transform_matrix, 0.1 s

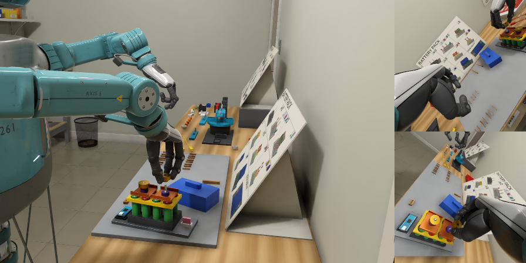R 529 -71 134, 0 1 -100, 41 91 1, 16, tips 15 32 124, 24 63 125, 6 63 125. L 437 266 198, -1 0 -100, -97 25 1, 12, tips 18 -28 107, 18 -66 108, 6 -44 74. Camera 700 -760 442, -14 95 -28, 99 15 2
right matrix: -0.914 0.407 0.000 0.529 0.407 0.914 0.009 -0.071 0.004 0.008 -1.000 0.134; gripper: 0.016; thumb: 0.015 0.032 0.124; index: 0.024 0.063 0.125; middle: 0.006 0.063 0.125
left matrix: -0.248 -0.969 -0.007 0.437 -0.969 0.248 0.004 0.266 -0.002 0.008 -1.000 0.198; gripper: 0.012; thumb: 0.018 -0.028 0.107; index: 0.018 -0.066 0.108; middle: 0.006 -0.044 0.074

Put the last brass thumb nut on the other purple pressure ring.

right matrix: -0.917 0.399 -0.017 0.531 0.399 0.917 0.006 -0.071 0.018 -0.002 -1.000 0.125; gripper: 0.002; thumb: 0.015 0.043 0.120; index: 0.023 0.058 0.124; middle: 0.006 0.057 0.123
left index: 0.018 -0.065 0.108
